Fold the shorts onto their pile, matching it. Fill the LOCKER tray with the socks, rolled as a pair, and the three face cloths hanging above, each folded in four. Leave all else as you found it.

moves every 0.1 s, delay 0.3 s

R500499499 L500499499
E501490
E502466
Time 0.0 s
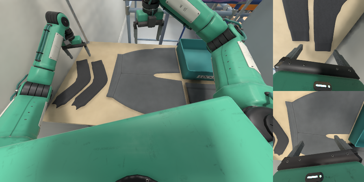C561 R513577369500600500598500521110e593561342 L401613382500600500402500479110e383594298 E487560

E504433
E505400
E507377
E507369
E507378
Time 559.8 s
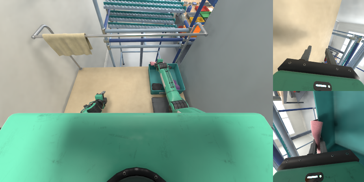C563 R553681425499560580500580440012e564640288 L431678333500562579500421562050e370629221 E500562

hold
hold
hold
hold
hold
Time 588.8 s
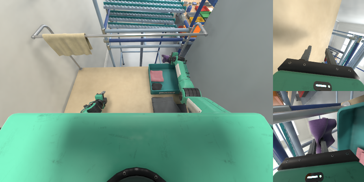C563 R589674440499556583501583444016e578626303 L431677333499562579500421562050e370629221 E500562

hold
hold
hold
hold
hold
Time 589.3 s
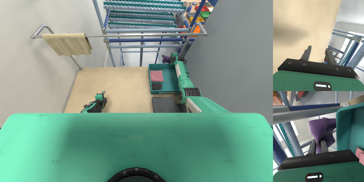C563 R589675440499556583501583444016e578626304 L431677333499562579500421562050e370629221 E500562

hold
hold
hold
hold
hold
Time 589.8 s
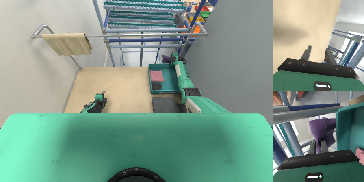C563 R589675440499556583501583444016e578626304 L431677333499562579500421562050e370629221 E500562

hold
hold
hold
hold
R500500493
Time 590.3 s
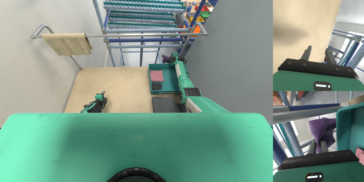C563 R589675440499556583501583444016e578626304 L431677333499562579500421562050e370629221 E500562

R500502487
R501503484500500500500
R501502484
R501502484e505510487
R500503484499500500500e505509487
R500505483498500501500
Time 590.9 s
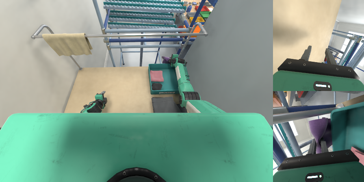C563 R589676436499556583501583444016e578630299 L431677333500562579500421562050e370629221 E500562

R500507483498500501500
R500507482497500500500
R500507482497500500500
R501508482495500500500
R501509484494500500500
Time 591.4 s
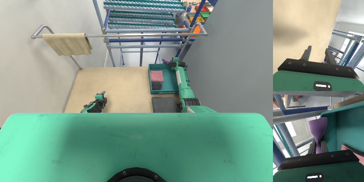C563 R589679428499559581500581441016e580636291 L431678333499562579500421562050e370629221 E500562

R501509484493500500500
R500508485493500500500
R500505490495500500500
hold
R500499499499500500500
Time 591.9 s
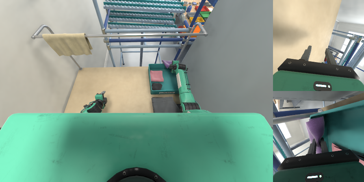C563 R589684418499567574500574433016e580640285 L431678333499562579500421562050e370629221 E500562

hold
hold
hold
hold
hold
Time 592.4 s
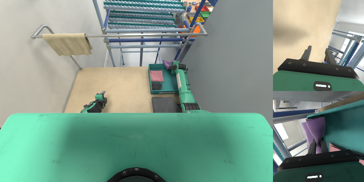C563 R589685417499569572500572431016e580640285 L431678333499562579500421562050e370629221 E500562

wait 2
R501504494496500500500
R501509488493500500500
R500510486491500500500
R500509486491500500500
R501508487491500500500
R501510486491500500500
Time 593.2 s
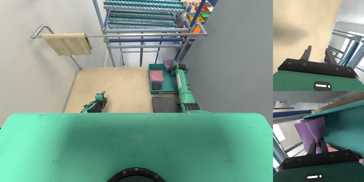C563 R589688414499574567501567426016e580640284 L431678333499562579500421562050e370629221 E500562

R501511487491500500500
R501513486490500500500
R501513487489500500500
R501512488490500500500
R500506492494500500500
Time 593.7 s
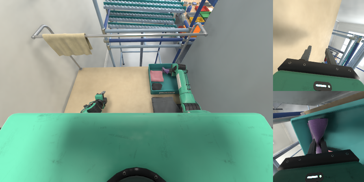C563 R589694407499584554501554416016e581640285 L431678333499562579500421562050e370629221 E500562

hold
R500499499499500500500
R500499499
R500499498499500500500
R500503493496500500500
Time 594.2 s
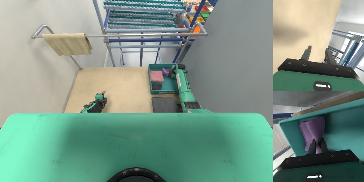C563 R589698403499590544501544410016e581639286 L431678333499562579500421562050e370629221 E500562

R501507488493500500500
R501509485491500500500
R501508484490500500500
R501505483492500500500
R501501482494500500500
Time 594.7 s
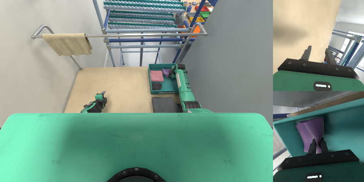C563 R590701400499593538501538407016e581638287 L431678333499562579500421562050e370629221 E500562

R501500480495500500504
R501499480495501500500
R500500480495501500500e505504491
R500500483495500500500
R500500489
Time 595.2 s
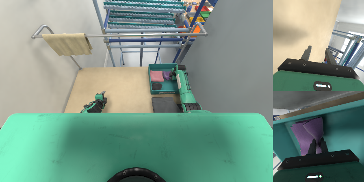C563 R590703391499597526501526403016e582639285 L431678333499562579500421562050e370629221 E500562

hold
hold
hold
hold
hold
R501499491498500500500
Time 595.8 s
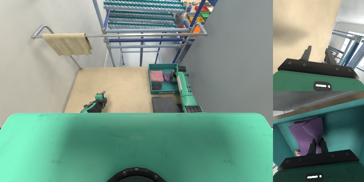C563 R590703385499598521501521402016e583641281 L431677333499562579500421562050e370629221 E500562

R501499484496500500500
R501499480496500500500
R500499480496500500500
R500499480495500500500
R500500481495500500500
R500500483496500500500
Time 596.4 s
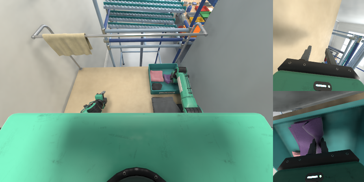C563 R590703380500598518501518402016e584643277 L431677333499562579500421562050e370629221 E500562

R500499485497500500500
R500499485497500500500
R500499486
R500500486497500500500
R500500487497500500500
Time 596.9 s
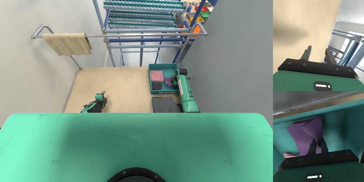C563 R590703372500599511501511401016e585645272 L431677333499562579500421562050e370629221 E500562

R500499491
hold
hold
hold
R499500497
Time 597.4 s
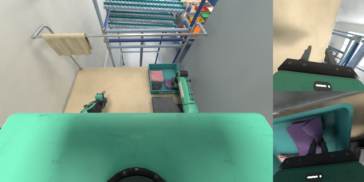C563 R590703365500600507501507400016e585646267 L431677333499562579500421562050e370629221 E500562

R497499494
R496499492
R496499493
hold
R499500498
hold
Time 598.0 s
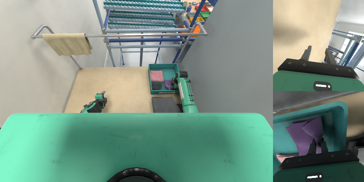C563 R589703363500600507501507400016e585647265 L431677333499562579500421562050e370629221 E500562

hold
R500498499500500500528
hold
hold
hold
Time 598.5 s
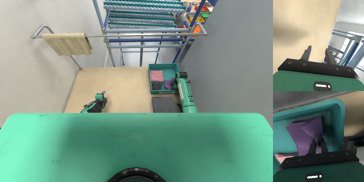C563 R588703362500600507501507400016e585647265 L431677333499562579500421562050e370629221 E500562

hold
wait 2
R500490499
R500482499501500500500
R501478499
R500479499502500500500e506499499
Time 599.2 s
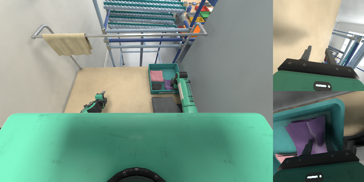C563 R588703362500600507501507400044e585647265 L431677333499562579500421562050e370629221 E500562

R499476502504500500500
R498474505506500500500
R497472507508500500500
R497472508508500500500
R497473508508500501500
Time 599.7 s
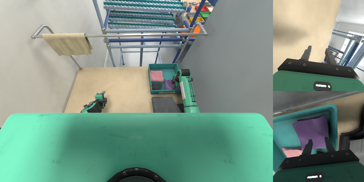C563 R587692362500599511501511401044e587647264 L431677333499562579500421562050e370629221 E500562

R498475507507500501500
R499484503504500500500
hold
hold
hold
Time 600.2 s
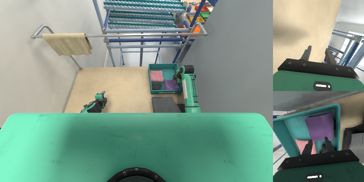C563 R586678367499597525501525403044e587648263 L431677333499562579500421562050e370629221 E500562

R488484497505500500507 L499485505501500500500
R477469496510500500500 L497471511502500500500
R472463494512500500500 L496466513503500500500
R472463494512500501500e491504490 L497466513503500500500
R474463494511500501500 L498466513503500500500
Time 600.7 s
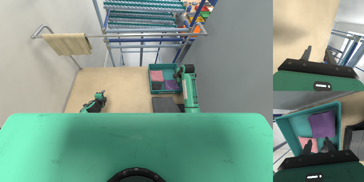C563 R582672366500595531501531405051e585648262 L430673335499561579500421561050e369629222 E500562

R474463495511500500500 L498466513
R470465497511500501500 L498467512502500500500
R466467499511499502500 L497467512503500500500
R463467499510498502500 L497466512503500500500
R464467499510498502500e484501505 L497465513503500500500
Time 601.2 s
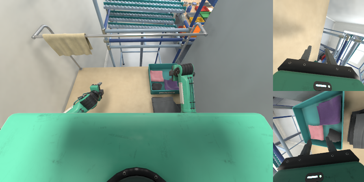C563 R567652364499586551501551414051e580651257 L429655342499558582500418558050e365626230 E500562

R464468499510498502500e485501505 L498466513
R465468499510498502500e483501506 L498467514502500500500
R465467499510499502500e481500507 L497465515504500500500
R464468498510499502500e480500507 L495465516504500500500
R464468497510498503500 L495465516504500501500
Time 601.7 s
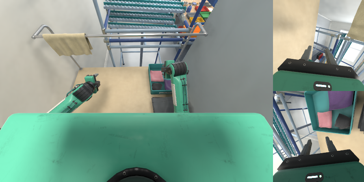C563 R548634364495575566501566425051e571652258 L427638350500554584499416554050e362623239 E500562

R464467498511498503500 L495465517504500501500
R465467504510498502500 L496465517504500500500
R465468509509498501500e480493521 L496465516504500500500
R465468512508498501500e481491523 L496466517504500500500
R465467513508498502500e478490523 L496466517505500500500
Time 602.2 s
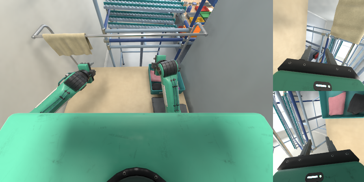C563 R530619364491562578500578438051e560652262 L425621358499548588500412548050e360619249 E500562

R464467512509497502500e478489522 L495465516505500500500
R464468511509497501500e478489521 L495465515504500500500
R465467511509498501500e481487522 L496465515504500500500
R465468512508498502500e495484529 L496465516504500500500
R465469512508498502500e497483530 L496465517504500500500
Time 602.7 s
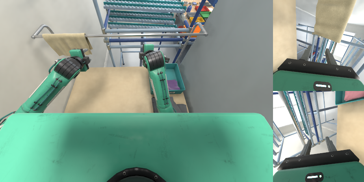C563 R508600371486547587501588452051e548647273 L422601368499541591500409541050e359615260 E500562

R469471511508498502500e489485523 L497467516504500500500
R481481505505498501500 L498480509
R494492500 L499492501
hold
hold
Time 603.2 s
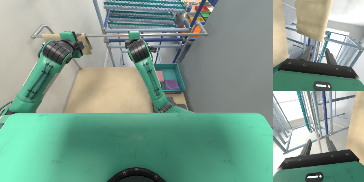C563 R490584378482534592500594465051e541639286 L419584377499535594499406535050e360610271 E500562

hold
hold
hold
L502499499
R502499498 L502499499
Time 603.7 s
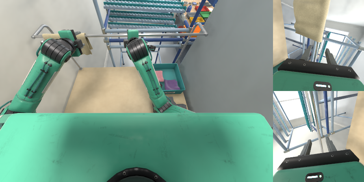C563 R489583378482534592500594466051e540638288 L419583378499535594499406535050e360610272 E500562

hold
hold
hold
Le506508501
Le518521501
L502499499e528531502
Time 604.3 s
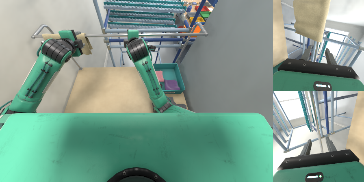C563 R489583378482534592500594466051e540638288 L419583378499535594499406535050e360610272 E500562

Le533534503
Le535533504
Le537531504
R501499499 Le540529505
Le542527505
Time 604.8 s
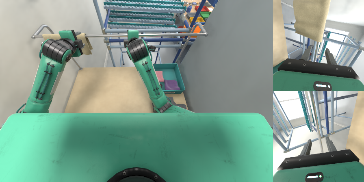C563 R490583378482534592500594466051e541638287 L419584378500535594499406535050e370622273 E500562

Le544524506
Le546521507
Le547519507
Le548515508
Le549512508
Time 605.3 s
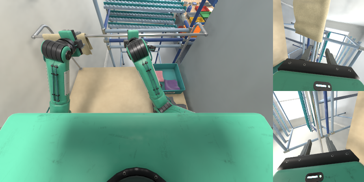C563 R489583378482534592500594466051e541638288 L419583378500535594499406535050e392636275 E500562

Le540508507
hold
hold
hold
hold
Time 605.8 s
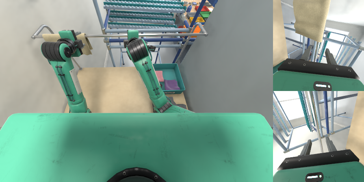C563 R489583378482534592500594466051e540638287 L419584378500535594499406535050e416644278 E500562

hold
B500502500
B500511500
B500525500
B499538500
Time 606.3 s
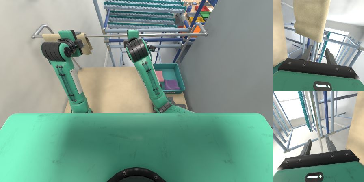C563 R489583378482534592500594466051e540638287 L419583378499534594499406534050e417644278 E500562

B499548500
B499556500
B499559500
B499560500
B499556500
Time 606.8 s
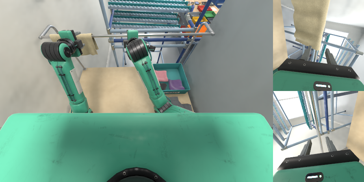C563 R489583378481534592500594466051e539638287 L418583378499534594499406534050e415644278 E500562

B499550500
B499541500
B499529500
B499515500
hold
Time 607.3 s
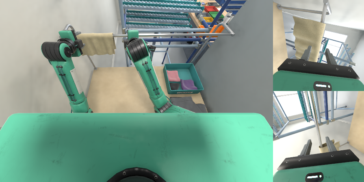C563 R490583378482534592501594466051e542638287 L419584378499535594499406535050e418644278 E500562

hold
hold
hold
hold
hold
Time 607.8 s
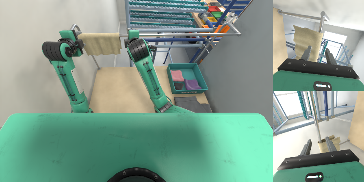C563 R490583378482534592500594466051e541638287 L420583378499534594500406534050e417644279 E500562

hold
hold
R491500501 L502500501502500500500
R478501503501500500500e496494509 L499502503504500500500
R471501504e501491515 L497503504504500500500
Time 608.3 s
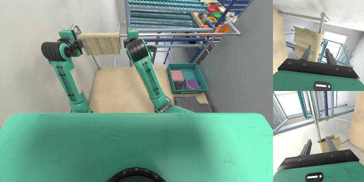C563 R489583378482534592500594466051e541638287 L419584378499534594499406534050e417644278 E500562

R473502505501500500500e498491512 L498502505504500501500
R474502505e491492506 L500502505505500501500
R475502503501500500500e494491509 L500503504505500500500
R475500503502500500500e499489514 L500502503504500500500
R475500504e496489513 L500502504504500500500
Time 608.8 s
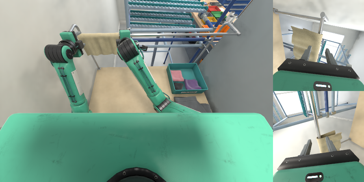C563 R480584380482533593501594467051e539635292 L418584380499530595499405530050e417645275 E500562

R474501504501499501500e494488513 L500503505505500500500
R475501504e497487515 L499502504504500501500
R485500502e500491511 L500500501503500501500
hold
hold
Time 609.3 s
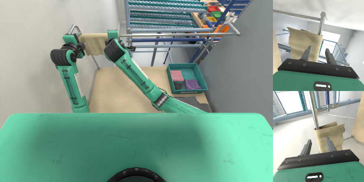C563 R464586384482531593500595469051e535629297 L417587383499521598499402521050e418647271 E500562

hold
hold
hold
R500499498 L500499499
R500498498 L500498498
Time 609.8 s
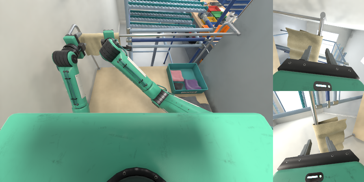C563 R460586385481530593500595469051e535627300 L417587384499518598500402518050e418648270 E500562

hold
hold
hold
R501501504 L501499504
R501503509 L501500510
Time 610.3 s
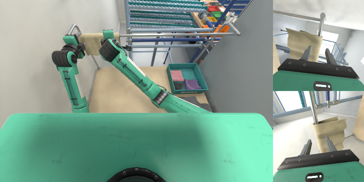C563 R459586385481530593500595469051e535627300 L417587384499519598500402519050e418648270 E500562

R500503511 L501501513
R500502512 L501501512
R500503513 L501502512
R501503513e503495507 L501502513
R501503513 L500501514
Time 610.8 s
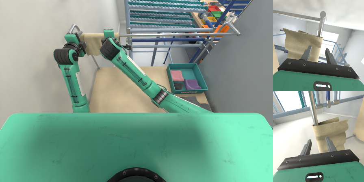C563 R459587388481531593500595469051e535626301 L417588388499519598500402519050e418647272 E500562

R502503513 L501501514500500500500e504496511
R501502507 L501501508
hold
R501498498
hold
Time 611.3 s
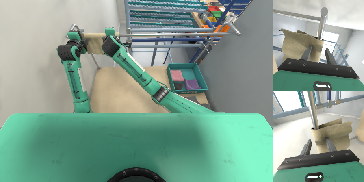C563 R459590396481531593500595469051e535624303 L417589396499519598500402519050e419645276 E500562

hold
hold
hold
hold
hold
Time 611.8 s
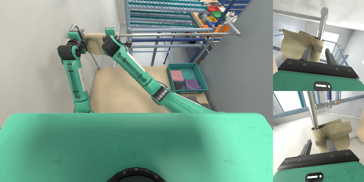C563 R459590397481530593500595469051e535624303 L417589396499519598500402519050e419645277 E500562

R501499498501500500479 L501498499500500500480
hold
R502499499500500500500
hold
L502498498
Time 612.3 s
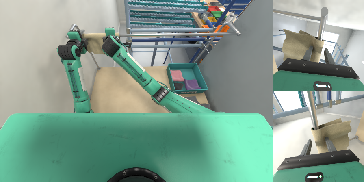C563 R459590396481530594500595470038e535624303 L416589396499519598500402519032e419645277 E500562

hold
hold
hold
hold
hold
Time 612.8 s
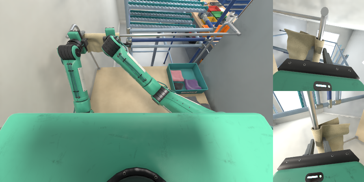C563 R459590397481530593500595469030e535624303 L417589396499519598500402519030e419645277 E500562

R502498498
hold
hold
hold
hold
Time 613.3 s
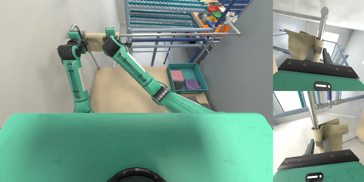C563 R459590396481530593500595469030e535624303 L417589396499519598500402519030e419645277 E500562

hold
hold
R501498498500500500497 L501498499500500500497
hold
R501498499501500500497 L501498499501500500497
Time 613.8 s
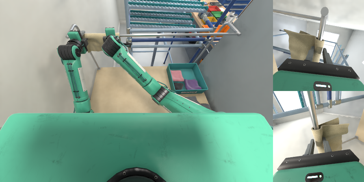C563 R459590396481530593500595469030e535624303 L417589396499519598500402519030e419645277 E500562

hold
R502497499500500500497 L502497498501500500497
hold
R502496499501500501497 L502497499500500500497
hold
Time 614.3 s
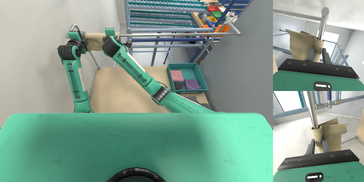C563 R459590396481531593501595469023e535624303 L417590396499519598500402519025e419645276 E500562

L501496499501500500497
hold
R501496499
hold
hold
